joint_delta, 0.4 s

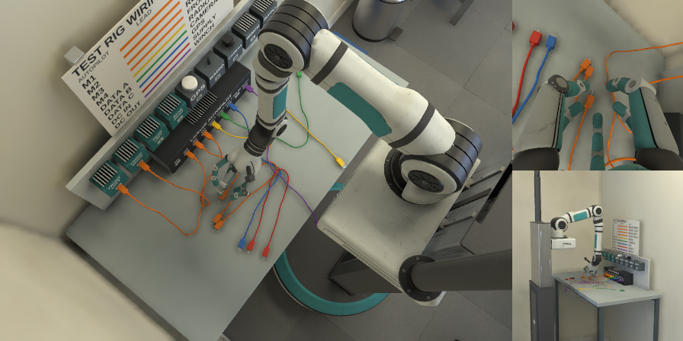R joints -5 66 116 -80 -50 105, 430 220 922, 4 76 -65, 94 -26 -24, 52, tips 0 -34 147, 32 -10 147, 20 27 147, -20 27 147, -32 -11 147. Torso joints 918. Base. Camera 192 420 2126, 16 -24 -96, -79 -61 2

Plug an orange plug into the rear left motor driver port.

R483547424431505538500t500500500i500500501m500500500r500500500l500500500 B500500500
